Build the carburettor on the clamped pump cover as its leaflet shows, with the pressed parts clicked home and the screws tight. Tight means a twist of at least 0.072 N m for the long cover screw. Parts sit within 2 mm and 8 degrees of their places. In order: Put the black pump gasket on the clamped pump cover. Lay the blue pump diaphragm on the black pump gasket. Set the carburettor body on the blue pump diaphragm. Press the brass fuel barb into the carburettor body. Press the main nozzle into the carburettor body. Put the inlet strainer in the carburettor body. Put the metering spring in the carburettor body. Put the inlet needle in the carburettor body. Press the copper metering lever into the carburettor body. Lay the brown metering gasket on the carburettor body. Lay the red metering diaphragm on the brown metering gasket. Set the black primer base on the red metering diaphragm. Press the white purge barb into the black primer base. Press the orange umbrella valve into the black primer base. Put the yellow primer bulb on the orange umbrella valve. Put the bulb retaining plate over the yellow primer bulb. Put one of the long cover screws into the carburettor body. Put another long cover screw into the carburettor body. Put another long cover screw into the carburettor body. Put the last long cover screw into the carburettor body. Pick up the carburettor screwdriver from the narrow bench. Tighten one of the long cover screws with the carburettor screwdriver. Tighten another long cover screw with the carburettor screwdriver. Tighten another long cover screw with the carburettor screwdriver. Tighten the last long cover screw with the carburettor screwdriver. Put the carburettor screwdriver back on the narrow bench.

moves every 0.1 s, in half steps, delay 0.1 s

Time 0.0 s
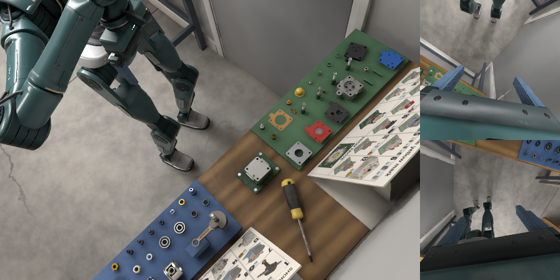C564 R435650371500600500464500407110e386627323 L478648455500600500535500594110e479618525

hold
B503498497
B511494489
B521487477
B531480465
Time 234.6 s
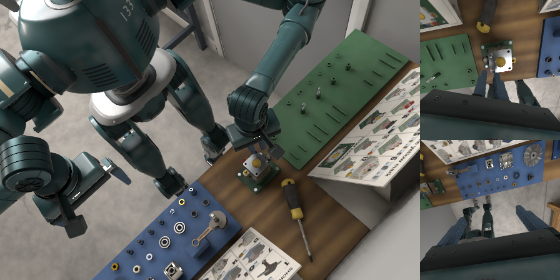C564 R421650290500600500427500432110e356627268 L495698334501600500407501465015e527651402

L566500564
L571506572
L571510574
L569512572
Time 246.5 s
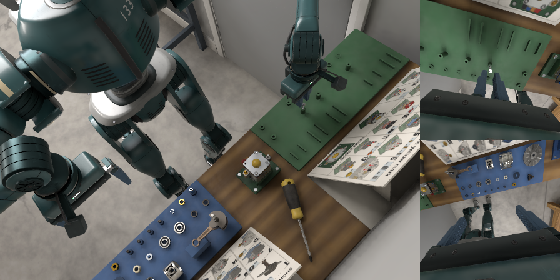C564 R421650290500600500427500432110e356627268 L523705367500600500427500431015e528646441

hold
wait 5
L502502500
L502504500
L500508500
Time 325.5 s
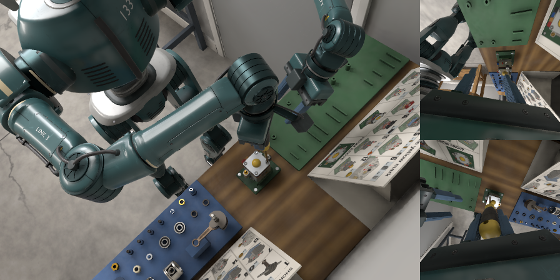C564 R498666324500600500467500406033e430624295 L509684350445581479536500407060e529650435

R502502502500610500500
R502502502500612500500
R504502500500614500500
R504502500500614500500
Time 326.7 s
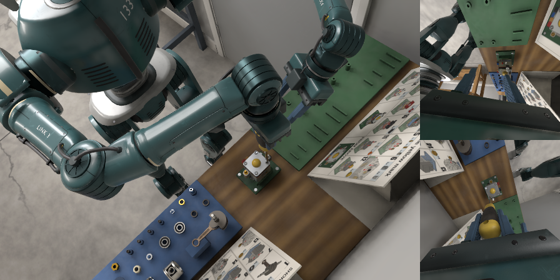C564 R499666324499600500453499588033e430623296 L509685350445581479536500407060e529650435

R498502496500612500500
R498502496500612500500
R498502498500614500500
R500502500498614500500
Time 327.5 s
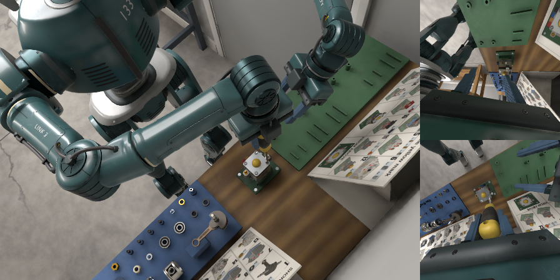C564 R498666323500600500595500532033e429621295 L509685350445581479536500407060e529650435

R496502500500612500500
R496502500500604500500
R498502500500568502500
hold
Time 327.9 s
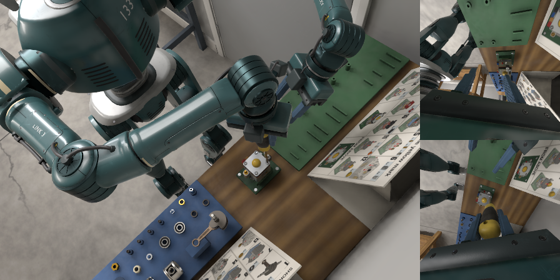C564 R498666323501600500593499464033e429620295 L509685350445581479536500407060e529650435

R500502500500504502500
hold
hold
R500498500
R500494498500492500500
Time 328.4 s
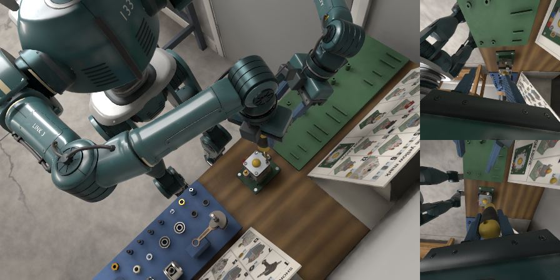C564 R498666323500600500588500453033e429620295 L509685350445581479536500407060e529650435

R500492498500454500500
R502494498500414500500
R504498500500392500500
R502500500500388500500
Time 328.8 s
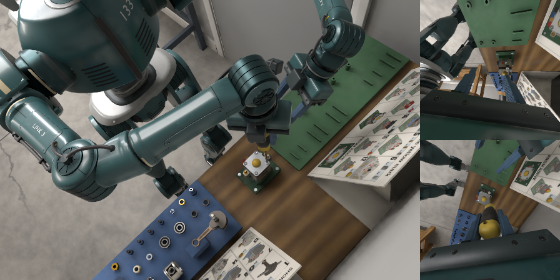C564 R498665323500600500600500492033e429620295 L509684350445581479536500407060e529650435

R502500500500386500500
R502500500500386500500
R502498502500388500500
R502498502500388500500
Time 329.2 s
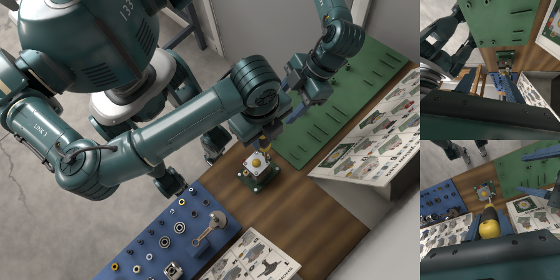C564 R499665323500600500574500568033e429621296 L509685350445581479536500407060e529650435

R502500504500386500500
R500502504500386500500
R500500502500388500500
R500500502502388500500
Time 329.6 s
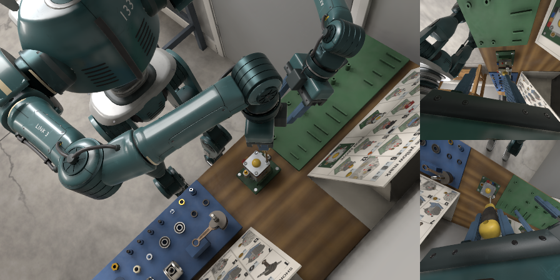C564 R499665324499600500501500600033e430622296 L509685350445581479536500407060e529650435

R500500502502386500500
R500500502500386500500
R500498500500386498500
R498500502500388500500
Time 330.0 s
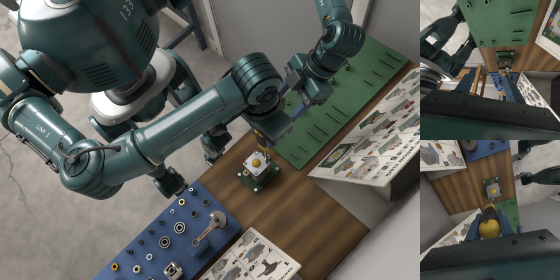C564 R499665324499600500428500569033e430622296 L509685350445581479536500407060e529650435

R498500500500388500500
R498500502500386500500
R498498502500386500500
R498500502500386500500
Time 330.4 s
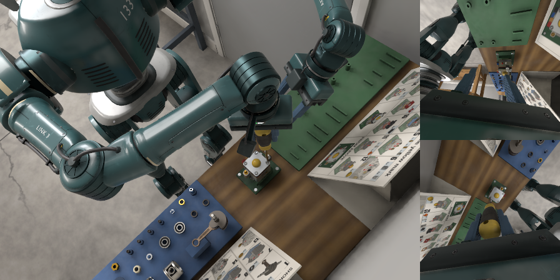C564 R498665325500600500401500484033e430623296 L509685350445581479536500407060e529650435

R498500500500388500500
R498500498500388500500
R498498498500386500500
R498500498500394500500
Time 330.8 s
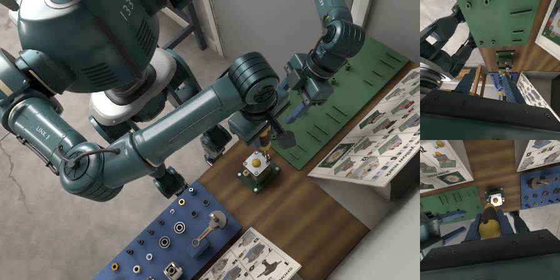C564 R498665324500600500444500417033e430624295 L509685350445581479536500407060e529650435

R498504498500432500500
R500508500500480500500
R500506502500542500500
R502504502500588500500
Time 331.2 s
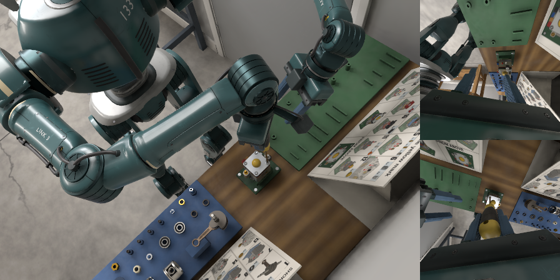C564 R498666324500600500459500409033e430624295 L509685350445581479536500407060e529650435

R502504502500608500500
R502504500500612500500
R502504500500614500500e500506500
R504504500500614500500
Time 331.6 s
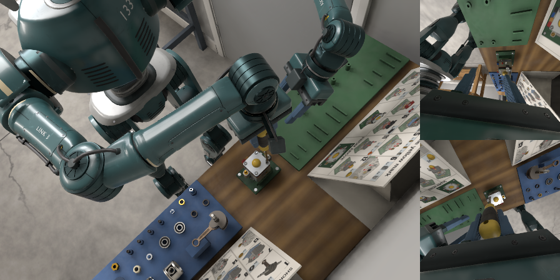C564 R498666325500600500410500456033e430624295 L509685350445581479536500407060e529650435

R504504500500614500500
R504504498500614500500
R504504498500614500500
R502504498500614500500
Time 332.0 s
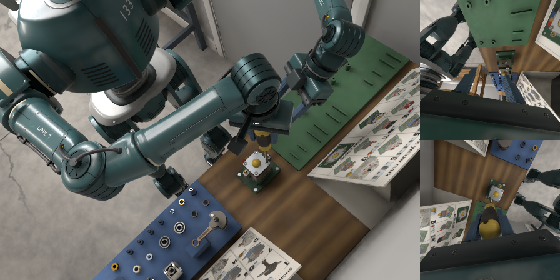C564 R499666324499600500410499544033e430624296 L509685350445581479536500407060e529650435

R502504498500614500500
R500504498500614500500
R500504498500614500500
R500504498500614500500
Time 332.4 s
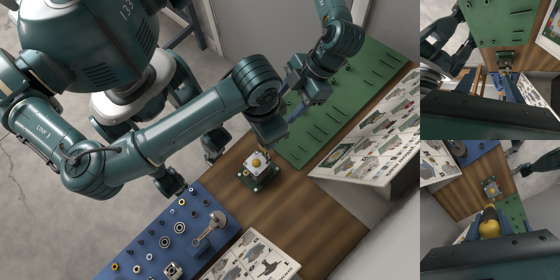C564 R499666324500600500471500596033e430623296 L509685350445581479536500407060e529650435

R500502498500614500500
R500502498500614500500
R500502498500614500500
R500502498500614500500
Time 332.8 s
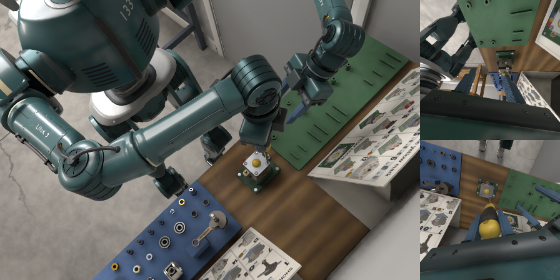C564 R499666324500600500541500591033e430622296 L509685350445581479536500407060e529650435

R498504498500614500500
R498504498500614500500e498504496
R498504500500612500500
R498504500500612500500
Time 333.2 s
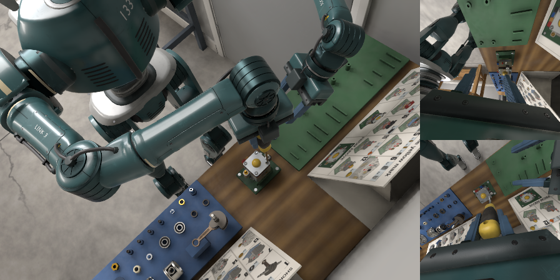C564 R498666323500600500598500522033e429622295 L509684350445581479536500407060e529650435

R498504500500612500500
R500504500500606500500
R500504500500568500500
R500504500500526500500
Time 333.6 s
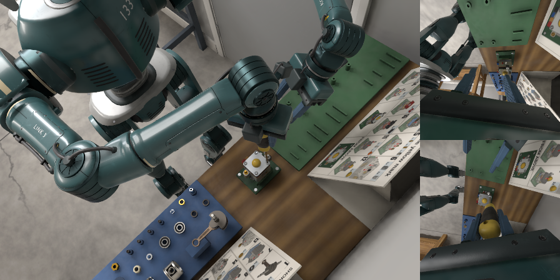C564 R498666323500600500590500457033e429621295 L509684350445581479536500407060e529650435

hold
hold
R500498500
R500494500500492500500
R502492500500458500500
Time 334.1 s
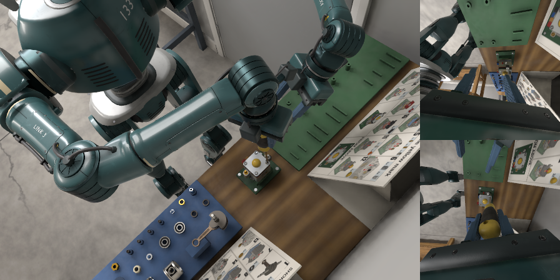C564 R498666323500600500588500453033e429621295 L509685350445581479536500407060e529650435

R502492500500422500500
R500498500500402500500
R502500500500398500500
R502500500500398500500
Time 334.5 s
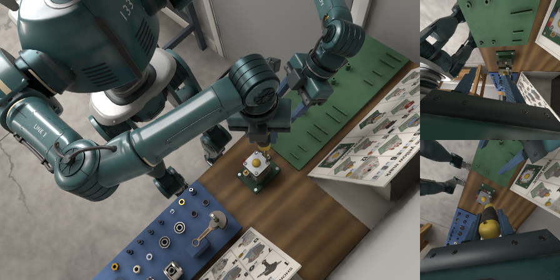C564 R498665323500600500600500507033e429621295 L509685350445581479536500407060e529650435

R502500502500398500500
R502500502500398500500
R502500500500396500500
R502500500500396500500
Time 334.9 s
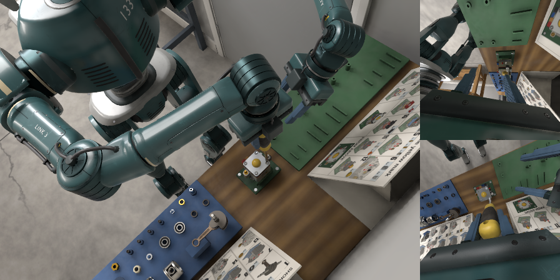C564 R499665323500600500569500572033e430622296 L509685350445581479536500407060e529650435

R502500500500398500500
R502500502500398500500
R500500502500398500500
R500500502500398500500
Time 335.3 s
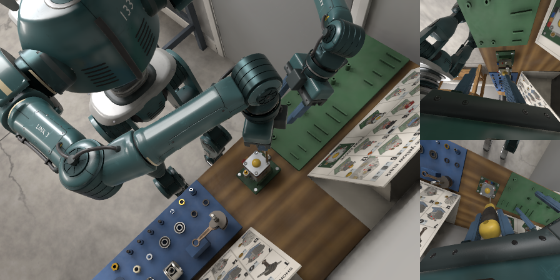C564 R499665324500600500502500600033e430622296 L509685350445581479536500407060e529650435

R498498502500398500500
R500498502500398500500
R500498502502398500500
R500500502502398500500
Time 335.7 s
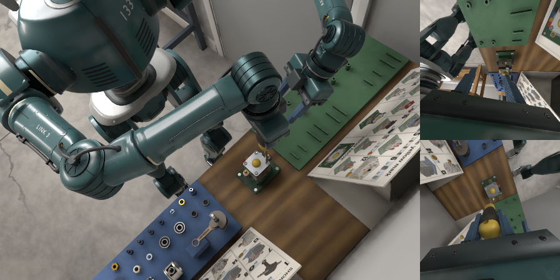C564 R499665324500600500441500581033e430623296 L509685350445581479536500407060e529650435

R498500500500404500500
R498504500500438500500
R500510500500476500500
hold
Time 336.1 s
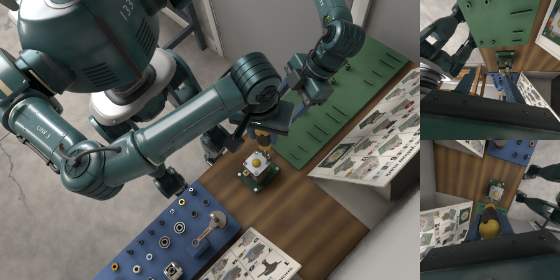C564 R499666324500600500404500529033e430624296 L509685350445581479536500407060e529650435

hold
hold
R500502500500532500500
R502502498500562500500
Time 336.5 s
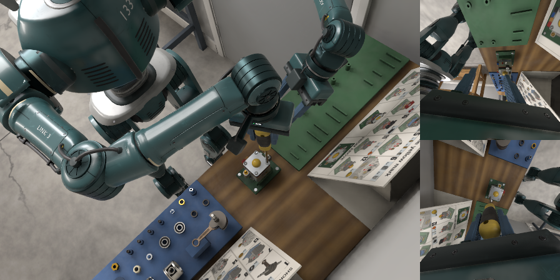C564 R499666324499600500404499528033e430624296 L509685350445581479536500407060e529650435

R502502498500576500500
R500502498500578500500
R500502498498578500500
R500502498498578500500
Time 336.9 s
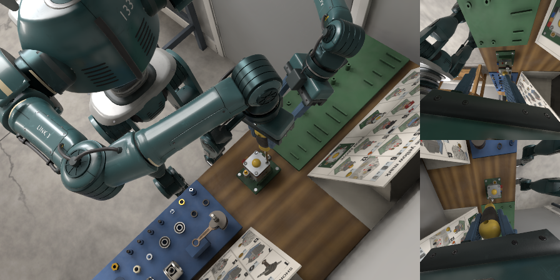C564 R499666324500600500434499575033e430623296 L509685350445581479536500407060e529650435

R502502498500578500500
R502502498500576500500e498506498
R502502498500558500500
R500502500498538500500
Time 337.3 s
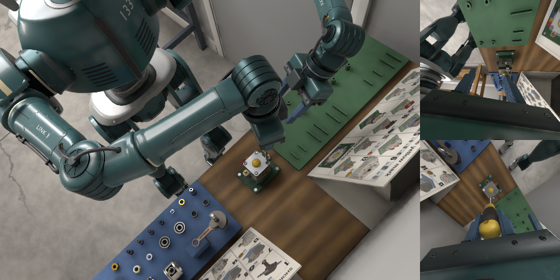C564 R499666324500600501481499598033e430624296 L509684350445581479536500407060e529650435

R500500500500492500500
hold
hold
hold
